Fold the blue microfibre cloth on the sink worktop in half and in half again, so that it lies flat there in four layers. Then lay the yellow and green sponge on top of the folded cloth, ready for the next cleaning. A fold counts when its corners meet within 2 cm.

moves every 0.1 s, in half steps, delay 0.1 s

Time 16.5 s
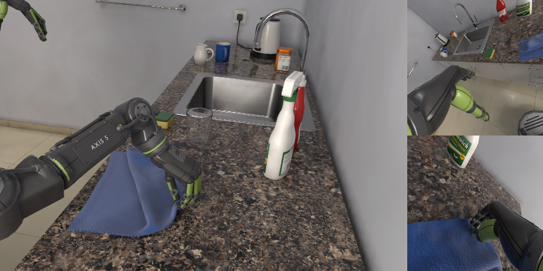C527 R497620413500600500599500490003t515535625i521555626m504551626r487550622l472550610e427585354 L382555487499600500419500442096t515512623i521394624m504394625r487393622l472396602e320515537

R497494499t500503499i500493499
R498492501t501507498i500496499
R496486501500498500500t502523492i499489496m501493496
R494474500500486500500t504538483i498482491m501489493
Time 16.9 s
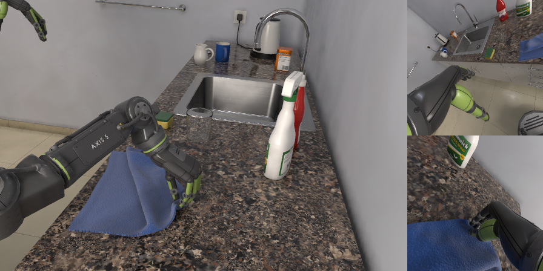C527 R497619413500600500600500490002t515534626i521553626m504549627r487547622l472549610e427584354 L382555487499600500419499442096t515512623i521394624m504394625r487393622l472396602e320515537

R490462497500474500500t506546475i498476488m501487492
R480444492500470500500m502487492
R469430490500468500500t505544475
R454426484500468500500m501486492
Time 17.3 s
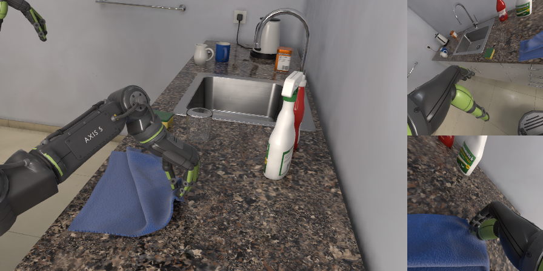C527 R495610412500600500600500509000t516538625i521554627m504549626r487547622l472549610e426581349 L382555487499600500419499442096t515512623i521394624m504394625r487393622l472396602e320515537

R438432479500468500500i497474487
R424446471500468500500
R415462468501470502500i497473487
R410482468501470502500t504543475
